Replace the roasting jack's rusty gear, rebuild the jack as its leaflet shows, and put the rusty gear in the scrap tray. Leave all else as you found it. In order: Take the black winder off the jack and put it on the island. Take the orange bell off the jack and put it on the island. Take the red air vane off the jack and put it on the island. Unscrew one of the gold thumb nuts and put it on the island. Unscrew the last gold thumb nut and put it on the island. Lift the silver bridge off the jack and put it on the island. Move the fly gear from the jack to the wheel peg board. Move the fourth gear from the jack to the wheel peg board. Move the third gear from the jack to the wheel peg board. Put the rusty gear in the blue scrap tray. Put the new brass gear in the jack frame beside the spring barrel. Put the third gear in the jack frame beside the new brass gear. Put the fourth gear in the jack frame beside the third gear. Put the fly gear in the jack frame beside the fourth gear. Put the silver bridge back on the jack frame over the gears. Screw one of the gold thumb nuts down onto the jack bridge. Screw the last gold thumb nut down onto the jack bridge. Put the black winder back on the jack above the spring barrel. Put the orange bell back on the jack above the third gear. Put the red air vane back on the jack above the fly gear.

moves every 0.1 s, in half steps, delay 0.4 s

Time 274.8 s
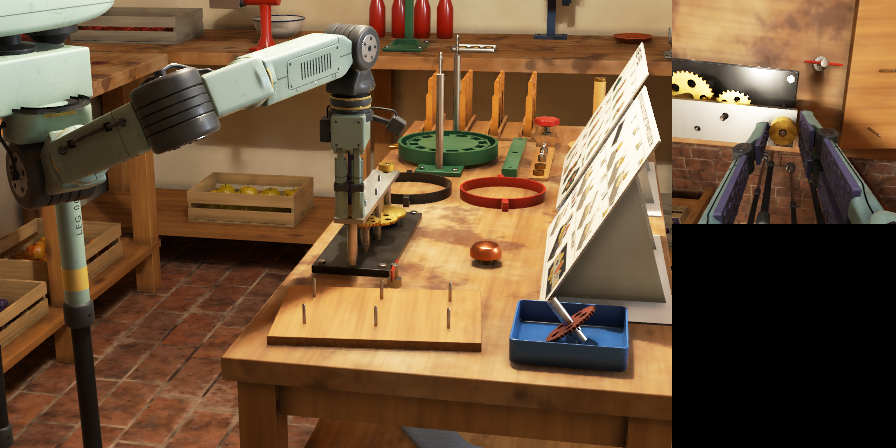C517 R507622681500600501486501401037e450571611

R500474502500498500500
R499450508500492500478
R496444534500482500500
R494452563498472500500
R496466582498464500500
R498478590500462500500
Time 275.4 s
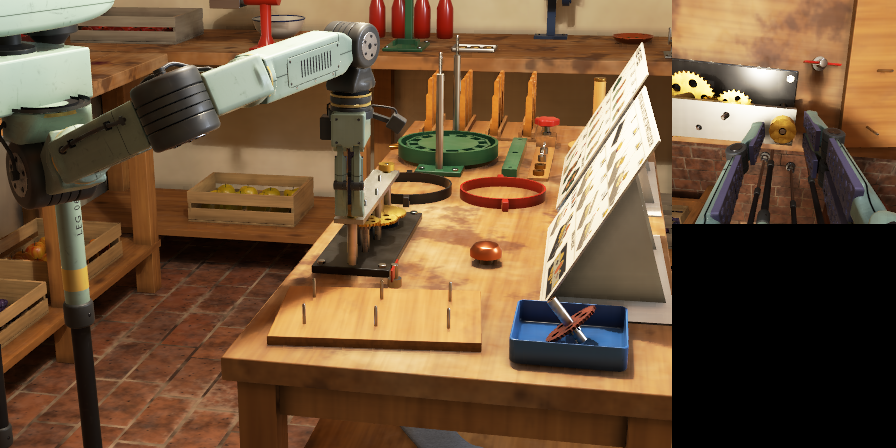C517 R507620681500600500486500401043e450570612

R500486592500464500500
R502490594500464500500
R506492594502464500500e545508571
R509494598502462500500e545512577
R510498596500462500500
